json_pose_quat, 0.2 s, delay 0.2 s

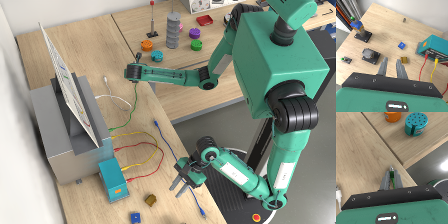R 516 -443 16, -12 -63 -77, -98 19 0, 13. L 452 311 175, 55 31 -78, 49 -87 0, 25. Base. Camera 611 823 1327, -13 -60 -79, -99 17 4
{"right": {"position": [0.516, -0.443, 0.016], "rotation": [0.261, 0.598, -0.726, 0.217], "gripper": 0.013}, "left": {"position": [0.452, 0.311, 0.175], "rotation": [0.085, -0.913, -0.236, -0.322], "gripper": 0.025}, "base": [0.000, 0.000, 0.000]}

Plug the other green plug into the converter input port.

{"right": {"position": [0.520, -0.422, 0.058], "rotation": [0.227, 0.689, -0.642, 0.249], "gripper": 0.000}, "left": {"position": [0.452, 0.310, 0.176]}}
